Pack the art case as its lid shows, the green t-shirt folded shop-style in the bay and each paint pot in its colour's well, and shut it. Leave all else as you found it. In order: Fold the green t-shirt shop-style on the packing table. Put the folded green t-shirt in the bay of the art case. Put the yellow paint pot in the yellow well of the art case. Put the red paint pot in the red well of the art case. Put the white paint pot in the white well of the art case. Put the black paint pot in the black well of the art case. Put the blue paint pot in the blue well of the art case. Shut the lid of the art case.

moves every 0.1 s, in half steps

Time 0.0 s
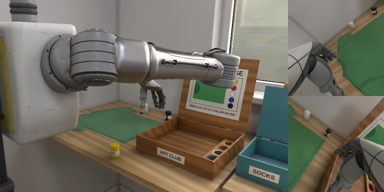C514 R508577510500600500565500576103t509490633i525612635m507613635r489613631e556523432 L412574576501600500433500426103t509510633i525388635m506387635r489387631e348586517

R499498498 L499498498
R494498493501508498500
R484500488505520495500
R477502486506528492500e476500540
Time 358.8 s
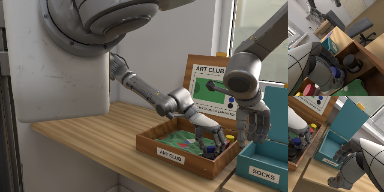C514 R575571414500600500576500565049t513518634i525584635m507583635r489584631e579456344 L564602455522597488427524564029t514475634i524431635m506429635r489433632e464533523

L499498496t500501500i500498500m500498500r500498500
L499496498i500498500m500497501r500498500
L499496498t499504500i500496500m500493501r500496500
Lm500492501
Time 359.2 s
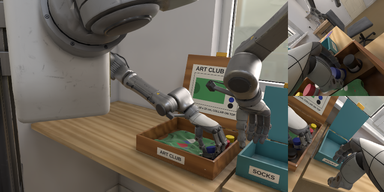C514 R575571414500600500576500565049t513518634i525584635m507583635r489584631e579456344 L564602455521597489427524564033t514477634i524428635m506428635r489431632e464533523

Lt500502500m500492501
Lt500499500m500492501r500499500
L501496496m500492501
L501492496m500491501
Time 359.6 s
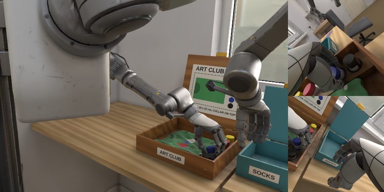C514 R575571414500600500576500565049t513518634i525584635m507583635r489584631e579456344 L563602455521597489427523564036t514478634i524426635m506426634r489428632e464533523

L501488496
L503484495m500491501
L505484495
L505486495
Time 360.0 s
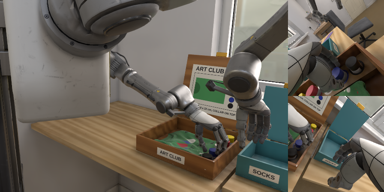C514 R575571414500600500576500565049t513518634i525584635m507583635r489584631e579456344 L564600455521597489427523564039t514478634i524426635m506420635r489428632e464531524

L503490495
L505490495m501497501
L505492496
L503494497m500499501
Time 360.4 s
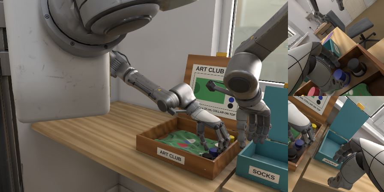C514 R575571414500600500576500565049t513518634i525584635m507583635r489584631e579456344 L565598454521597489427523564039t514478634i524426635m507420635r489428632e465530524

Lm500499501
Lm500500501
Lm500501501
hold
L497492497t500501500i500495500m500498500r500496500
L497480497r500492500
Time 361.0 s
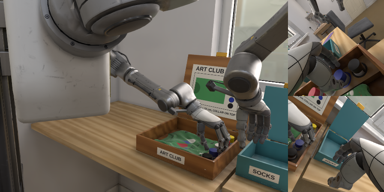C514 R575571414500600500576500565049t513518634i525584635m507583635r489584631e579456344 L565597454521597489427523565039t514478634i524425635m507420636r489428632e465530524

L498458501m500499499r500492500
L497432505502498499500m500501499
L496416514502494499500t500499500
L494412524502490501500
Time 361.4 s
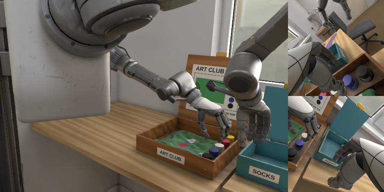C514 R575571414500600500576500565049t513518634i525584635m507583635r489584631e579456344 L565585456522597490426523563042t514479634i524421635m507420635r489420632e464523528

L494412537504486501500
L496412545504484501500
L497418549504486499500
L496422547504486499500
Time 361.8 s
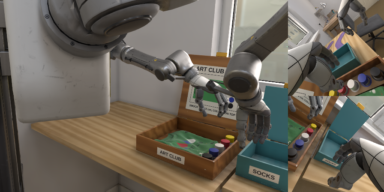C514 R575571414500600500576500565049t513518634i525584635m507583635r489584631e579456344 L564566466523597495420522555041t514478634i524421635m507420635r489420632e459511533

L497430542500482500500
L500438537492478502500
L501446535487476504500
L499450534482474503500
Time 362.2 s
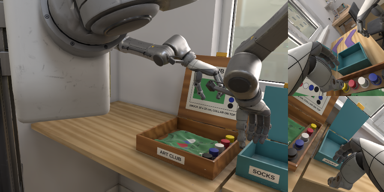C514 R575571414500600500576500565049t513518634i525584635m507583635r489584631e579456344 L565552475522597494412523541041t514478634i524421635m507420635r489420632e454502535

L498452532482474503500
L498452530482474503500
L499454527482474503500
L503458526482472503500
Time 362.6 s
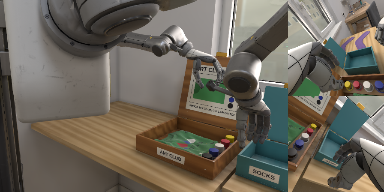C514 R575571414500600500576500565049t513518634i525584635m507583635r489584631e579456344 L565542482522596484405525519041t514478634i524421635m507420635r489420632e449498537

L503460526482472503500
L501460527482474501500
L501462525482474501500e490484501
L503464524482472503500
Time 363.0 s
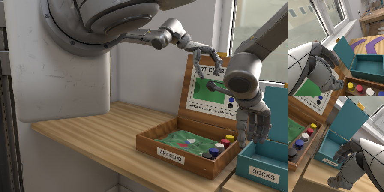C514 R575571414500600500576500565049t513518634i525584635m507583635r489584631e579456345 L566533489525594475403524496041t514478634i524421635m507420635r489420632e446495537

L503464526482472503500
L503466526482474503500
L503464526482474503500
L504464528482472503500
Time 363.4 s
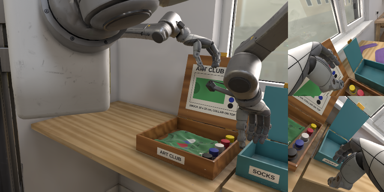C514 R575571414500600500576500565049t513518634i525584635m507583635r489584631e579456345 L568526495528590468406520473041t514478634i524421635m507420635r489420632e444492537

L504464530482472503500
L504462530482474503500
L504460530482474503500
L505458532482474503500
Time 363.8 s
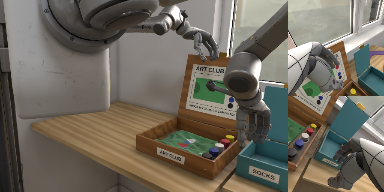C514 R575571414500600500576500565049t513518634i525584635m507583635r489584631e579456345 L569518503533586461413512452041t514478634i524421635m507420635r489420632e443489538

L505456534482472503500
L505454534484472502500
L508458535484474502500
L512464536482474503500
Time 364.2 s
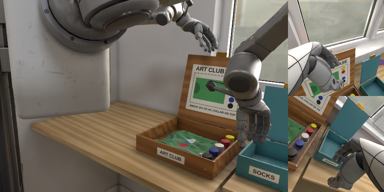C514 R575571414500600500576500565049t513518634i525584635m507583635r489584631e579456345 L571508511540581457425502434041t514478634i524421635m507420635r489420632e444486538

L517470539482472503500
L518478541482472503500
L523484544484476502500
L528492548490482501500
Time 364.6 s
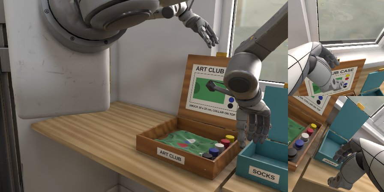C514 R575571414500600500576500565049t513518634i525584635m507583635r489584631e579456345 L576504522547576455439490421041t514478634i524421635m507420635r489420632e448486537

L537500558494490500500
L548508570
L549516563
L534522538e536512494
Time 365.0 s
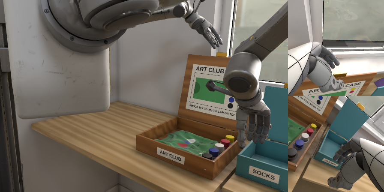C514 R575571414500600500576500565049t513518634i525584635m507583635r489584631e579456345 L586506536549574454443487419041t514478634i524421635m507420635r489420632e457488536

L515520517
hold
L497498497
hold
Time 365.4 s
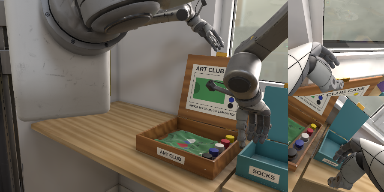C514 R575571414500600500576499565049t513518634i525584635m507583635r489584631e579456344 L588508538549574454443488419041t514478634i524421635m507420635r489420632e458489536

hold
hold
L503510497499500502500
L507520494497500503500
